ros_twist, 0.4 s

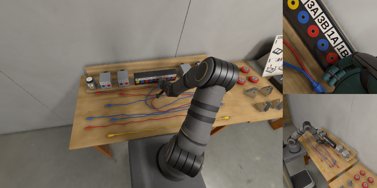R 530 -67 877, 31 -8 -95, 95 11 30, 21, tips 13 23 105, 20 56 105, 5 56 105. Base. Head -9 55. Camera 11 148 1553, 57 -9 -82, -15 -99 0

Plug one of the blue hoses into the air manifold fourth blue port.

twist: {linear: {x: 0.000, y: -0.003, z: -0.015}, angular: {x: 0.00, y: 0.00, z: 0.00}}
gripper: {position: 0.021}
thumb: {thumb_x: 0.000, thumb_y: 0.000, thumb_z: 0.000}
index: {index_x: 0.000, index_y: 0.000, index_z: 0.000}
middle: {middle_x: 0.000, middle_y: 0.000, middle_z: 0.000}
cmd_vel: {linear: {x: 0.000, y: 0.000}, angular: {z: 0.000}}
head: {pan: 0.00, tilt: 0.00}
